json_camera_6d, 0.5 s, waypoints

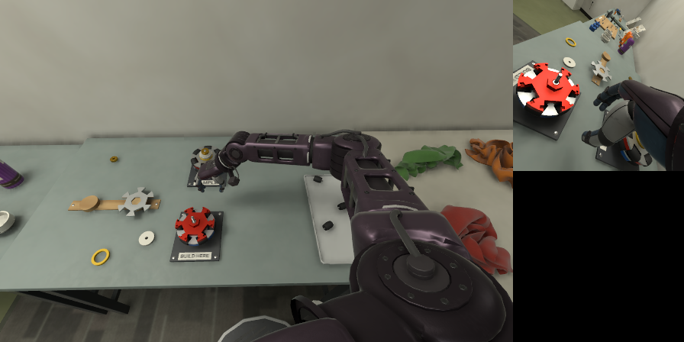R -139 55 682, -1 65 76, -99 -9 6, 44, tips 12 11 105, 20 68 105, 5 68 105, -8 34 55, -18 33 50. Base. Head -31 50. Camera 689, 0 -64 -77
{"arm": {"position": [-0.139, 0.055, 0.682], "rotation": [-0.108, 0.751, -0.652, -0.994, -0.090, 0.062], "gripper": 0.044, "thumb": [0.012, 0.011, 0.105], "index": [0.020, 0.068, 0.105], "middle": [0.005, 0.068, 0.105], "ring": [-0.008, 0.034, 0.055], "little": [-0.018, 0.033, 0.050]}, "base": [0.000, 0.000, 0.000], "head": [-0.537, 0.874]}

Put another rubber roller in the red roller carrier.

{"arm": {"position": [0.016, -0.031, 0.761], "rotation": [-0.544, 0.633, -0.550, -0.839, -0.418, 0.349], "gripper": 0.044, "thumb": [0.012, 0.011, 0.105], "index": [0.020, 0.068, 0.105], "middle": [0.005, 0.068, 0.105], "ring": [-0.008, 0.034, 0.055], "little": [-0.018, 0.033, 0.050]}, "base": [0.000, 0.000, 0.000], "head": [-0.536, 0.874]}
